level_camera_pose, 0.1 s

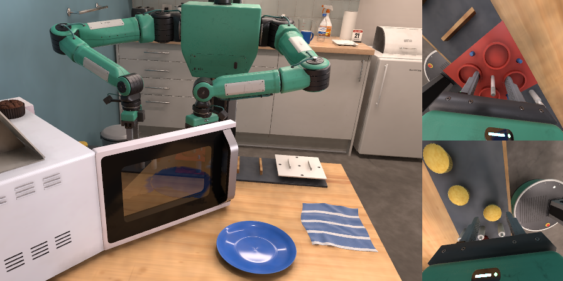R -264 567 1262, 1 100 1, 8 -1 100, 62. L -12 557 1200, -1 100 -1, -78 -1 -63, 61. Base. Camera 634, 2 41 91, 100 -4 0
R434642565501600501508499600062 L497639550499600499422499437061 B500500500

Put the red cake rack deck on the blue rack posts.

L497639550499600499422499437074
